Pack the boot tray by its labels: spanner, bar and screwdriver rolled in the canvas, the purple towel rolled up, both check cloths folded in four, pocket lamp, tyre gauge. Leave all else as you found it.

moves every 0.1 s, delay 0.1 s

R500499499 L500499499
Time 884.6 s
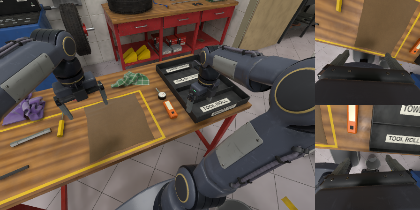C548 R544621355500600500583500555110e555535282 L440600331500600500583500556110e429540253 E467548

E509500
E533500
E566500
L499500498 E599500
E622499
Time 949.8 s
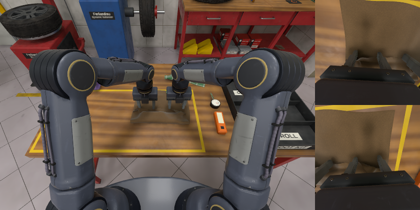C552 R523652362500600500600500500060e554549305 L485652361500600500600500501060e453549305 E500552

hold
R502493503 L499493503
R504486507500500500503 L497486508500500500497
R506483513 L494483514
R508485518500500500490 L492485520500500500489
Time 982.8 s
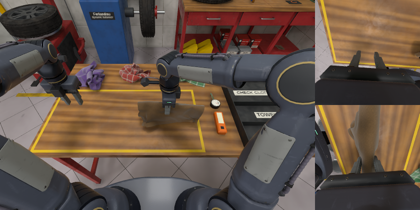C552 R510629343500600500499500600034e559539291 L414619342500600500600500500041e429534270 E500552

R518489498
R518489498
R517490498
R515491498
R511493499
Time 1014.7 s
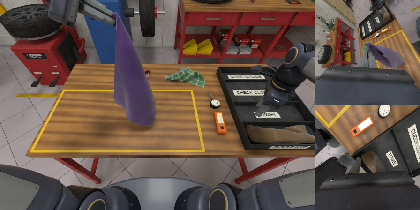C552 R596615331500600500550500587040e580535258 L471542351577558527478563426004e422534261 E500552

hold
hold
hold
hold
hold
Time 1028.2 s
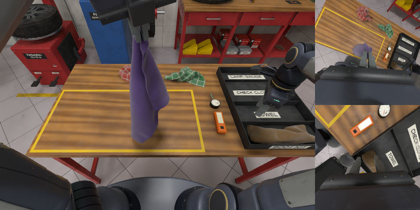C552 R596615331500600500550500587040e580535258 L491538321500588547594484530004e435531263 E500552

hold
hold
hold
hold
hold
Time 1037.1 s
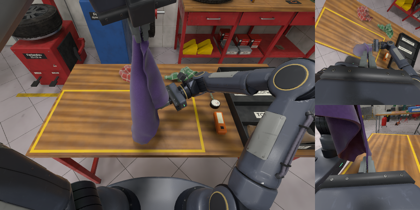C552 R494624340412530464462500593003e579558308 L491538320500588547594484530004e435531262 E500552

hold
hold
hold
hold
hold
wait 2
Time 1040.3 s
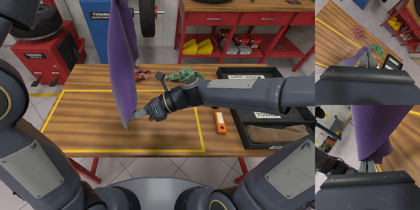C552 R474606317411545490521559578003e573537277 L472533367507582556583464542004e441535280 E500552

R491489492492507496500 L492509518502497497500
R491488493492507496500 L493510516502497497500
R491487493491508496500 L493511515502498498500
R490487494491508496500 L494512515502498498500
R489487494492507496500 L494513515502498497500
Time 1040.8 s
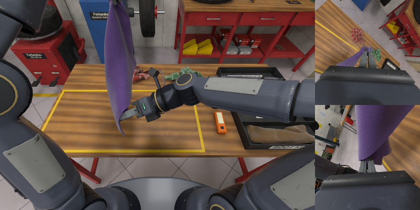C552 R469600313414551495536568564003e572534270 L468540377508581558580460545004e439536283 E500552

R490487495492507496500 L493514514502498497500
R491487496492507496500 L493514513502498498500
R491488496492507496500 L494514513501498498500
R491488496492507496500 L494515513501498497500
R491487497491508496500 L493516512502498497500
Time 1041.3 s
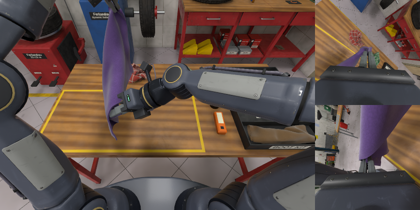C552 R464593311418557498550573547003e570533267 L465548386509579561576455547004e436537285 E500552

R490486497491508496500 L492516510502498498500
R490487497492507496500 L493516509502498498500
R490487499492507496500 L493517509502497497500
R490487499492507496500 L494518509501498497500
R491487499492508496500 L493518508501498498500
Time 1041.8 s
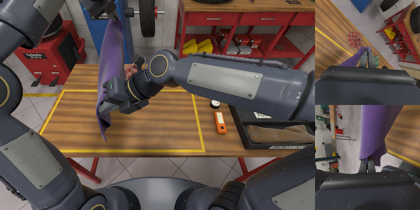C552 R458586311422563500561575528003e567532267 L461557392510577563572450548004e433538284 E500552

R491487501492508496500 L494519507502498498500
R491487502492507496500 L493518506502498497500
R492488502492507497500 L494517505501498497500
R493489501494506497500 L495514504501498498500
R494492501495504498500 L498510502
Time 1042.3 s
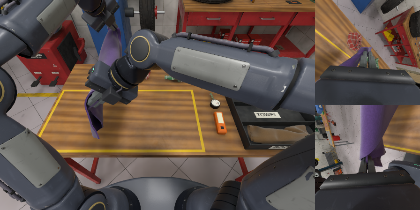C552 R454580311427569500568572509003e561532269 L457567396512575565568446550004e430538284 E500552

R496495500497503499500 L498506501501499499500
hold
R500498499499500500500 L501500499
hold
R500499499500500500500
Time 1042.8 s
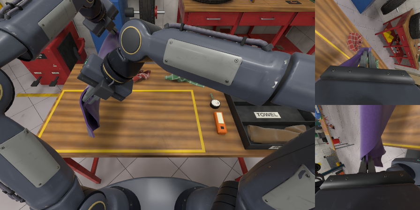C552 R451577312429571500571571500003e559532270 L456572398512574566566445550004e429538284 E500552

hold
R501500498 L500499499
hold
hold
hold
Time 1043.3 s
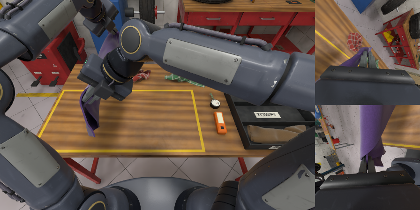C552 R451577312429571500571571500003e559532270 L456572398512574566566445550004e429538284 E500552

hold
hold
hold
R501503499 L501505499
R502509498 L501512499
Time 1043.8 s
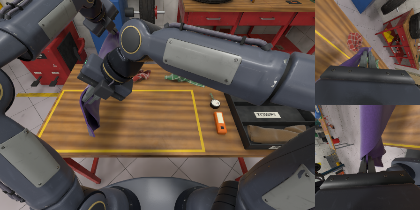C552 R451577312429571500571571500003e559532270 L456572398512574566566445550004e429538284 E500552

R504514498 L502518499
R506518498 L503522499
R507520498 L504524499499500500500
R507519499 L505523499
R509518499500500501500 L507521499497500500500
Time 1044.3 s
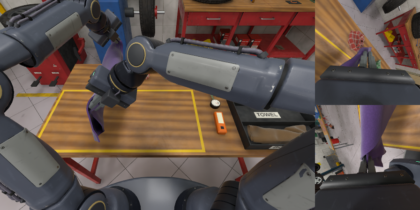C552 R453585312429570500570571500003e560532270 L457582398512574566567445550004e429538284 E500552

R512518499 L509520498495500500500
R513518499500500501500 L511520498495500499500
R514519499500500501500 L514521499495501499500
R516519499500500502500 L516521500495501500500
R516518499 L518520500495500500500
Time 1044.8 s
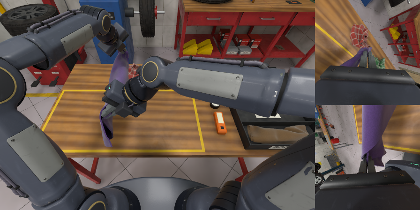C552 R459596312428569500569572501003e563532270 L462594397513579559567449554004e431540288 E500552

R517518498500501501500 L518518499495500500500
R519519497500500501500 L520518499495500500500
R520519498500500502500 L521518500495501499500
R520518499 L521518500495500499500e508509517
R520518499500500501500 L521518499494500500500
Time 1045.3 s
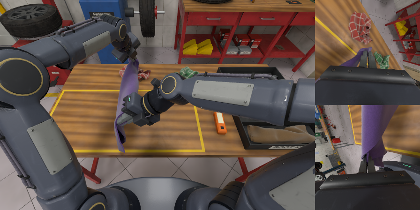C552 R469607312425567500567575501003e568533269 L472605398514585551567454558004e436543296 E500552

R521518499500500501500 L521518499494501500500
R520517500499500501500 L521518499495501500500
R519518500499500501500 L520518499495500500500
R518518499500500501500 L519518499495500500500
R518517499 L518518499496500500500
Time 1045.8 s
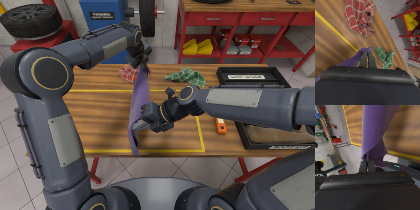C552 R480617312424565499565576500003e572534269 L484616398514590542567461563004e442548304 E500552

R519517499 L518517498496500501500
R519518499 L517516498496500501500
R517518499 L517516499496500501500
R516518498 L518517499495500501500
R518518499 L518517499495500501500
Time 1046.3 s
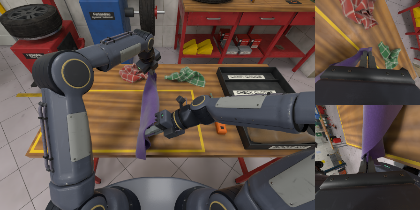C552 R490627312423564500564577500003e574535271 L494626398513593534568467565004e450554311 E500552

R518518500e501503508 L518516500496500501500
R519517499e501503508 L519516500496500502500
R519515498 L519516499496501502500
R520515499 L519515499496500501500
R520516500 L520515499496500501500
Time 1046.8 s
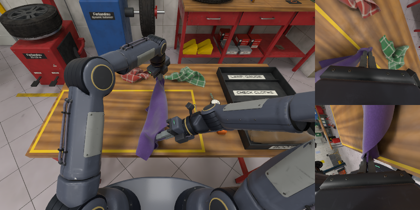C552 R501637312423564500564577500003e576537275 L504635398510596526569474568004e459562317 E500552

R520515500 L520515498496500501500
R519514499 L519515498497500501500
R518512499 L519515499498500500500
R518511499 L520515499
R517509500 L517513499
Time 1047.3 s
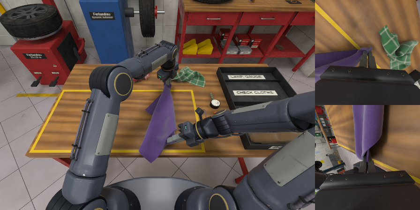C552 R512645312423564500564577500003e579540279 L515644398509598519569480569004e469571322 E500552

R514507500 L514511499
R510505499 L511508499
R507503498 L508505499
R504501499 L503502499
hold
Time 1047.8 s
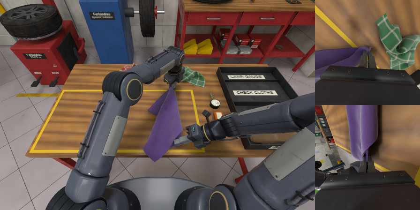C552 R519649312424564500564576500003e581541281 L523650398509598519569480569004e474577323 E500552

R499500499
L499500499
hold
R499499499500500500515
R499499499500500500511 L499500498499500501500
L500502497498500501500
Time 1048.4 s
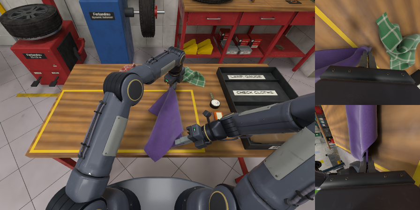C552 R519649312424565499565576500003e581541281 L523650398509598519569480569004e475577323 E500552

L501504496497500501500
L500505495496500502500
L500504495497500502500
L500504496498500501514
L500504498498500501506
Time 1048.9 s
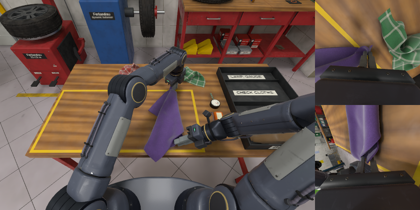C552 R519649312424564499564576500014e581541281 L524652396507599514570485570004e477580324 E500552

L501504499499500500511
R504499499 L502503500
R511497499 L501503500499500500513
R518495499 L501504500
R525493500500501500503 L501504501500500500506
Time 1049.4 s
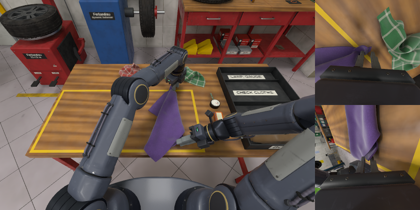C552 R523648312423564499564577500014e581541280 L525652397506599513570487571020e478583324 E500552

R526491501500500499500 L501503501
R524489503501498497509 L501504501500500500505
R518488505503497494500 L501504502
R514486507504496492505 L501504502500500500506
R512484508504495491500 L502504502
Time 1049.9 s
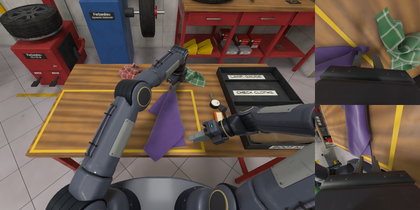C552 R534643314426568500568574503023e582538271 L525652398506599513570487571030e480586325 E500552

R512483509504495490505 L501504502
R511484508504496491500 L501504502
R510486507504496492500
R508489505503497494500
R505492504502498496500
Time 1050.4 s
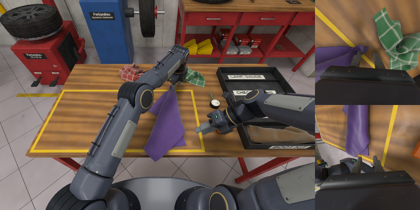C552 R542635319440580500579559516033e579535261 L526652399505599512570487571037e482589325 E500552

R503495502501499497500
R500498500500499499505
hold
R499500499500500500500
hold
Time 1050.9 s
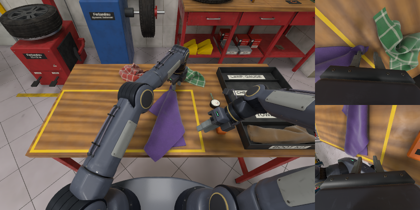C552 R543633320442582499580557518037e579535260 L526652399505599513570487571037e482589325 E500552

R499499499500500500497
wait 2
R500499501501500499500 L500502500
R501499507501498496500 L499495499
R502498513501496494500 L497486498501501499503
R503498520502495490500 L495475496
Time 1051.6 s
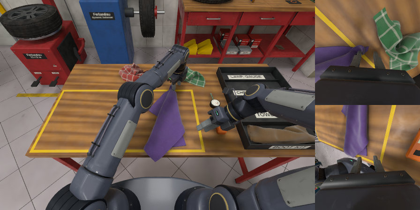C552 R543633321445583499582555519035e579535260 L526651399505599512570487571036e481588325 E500552

R504497525503494487500 L492469491500501499500
R505497527502493487500 L487475485499505501497
R506497528502492487500 L482484479498511502500
R506497529503492486500 L478491474498515502500
R504496529503493486500 L475494471498516502500
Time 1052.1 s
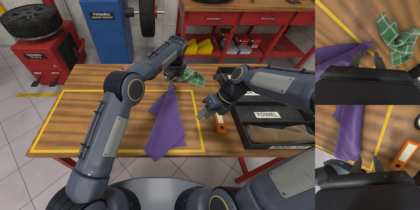C552 R547632335464593497588535531035e577536270 L520639393505599511576489564039e474573321 E500552

R504495530503493486500 L474495470498516502500e469473489
R505496530503492486500 L473496470497516502500
R504497529503492487500 L474497470497515502500
R502497529503493487500 L473497471498515502500
R498499528502494490500 L473497471498516502500
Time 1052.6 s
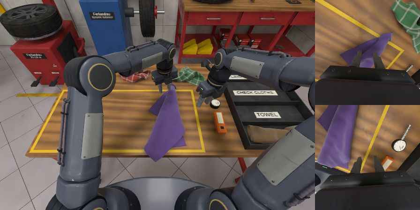C552 R550630352490599498588510546035e572539283 L507637377504600506592494539035e458558314 E500552

R494500527501494495500 L473498472497516503500
R490502527501494498500 L476497474497514503500
R487503526501495499500 L480496477498512502500
R485503526501495500500 L484497482498509501500
R484503525500495500500 L489499488499506501500
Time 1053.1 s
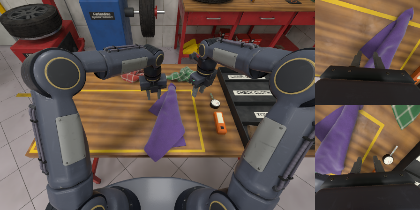C552 R546631368500600500583500556035e565544297 L494635362501600502599498512035e446549305 E500552

R484504526500495500500 L495499493499503501500
R484505526501495500500 L498499497
R485505525501495500500
R485504524500496500500
R484504525500495500500
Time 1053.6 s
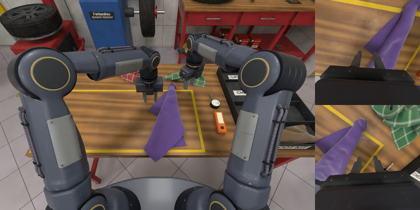C552 R537633382500600500577500563035e558553310 L491635359500600500600500506035e443548303 E500552

R485505524501495500500
R486505522501496500500
R488504518500496500500
R490502514
R494501510501498500500
